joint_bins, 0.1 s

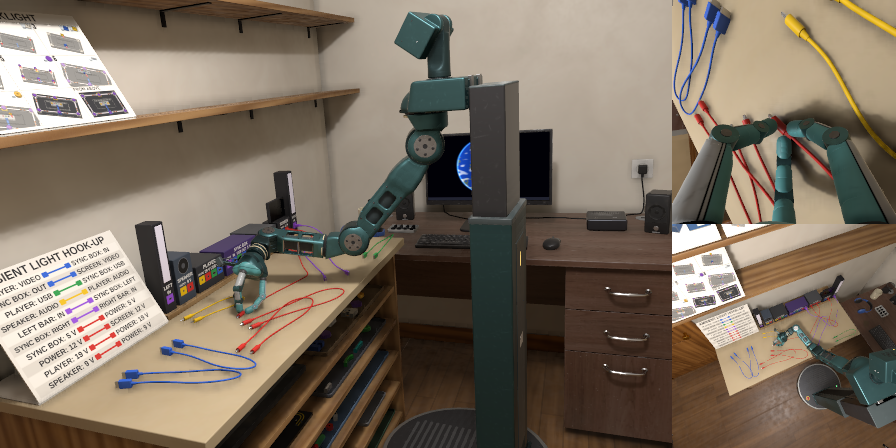R joints -19 34 65 75 -81 102, 514 349 837, -7 60 -80, 10 -79 -61, 13, tips 0 -18 152, 11 6 151, -11 6 151. Torso joints 599. Base. Camera -419 1508 1426, 45 -86 -25, -89 -45 -9

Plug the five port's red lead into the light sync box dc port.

128 128 129 128 128 128 0 128 128 128 129 129 129 127 129 129 128 128 128 128
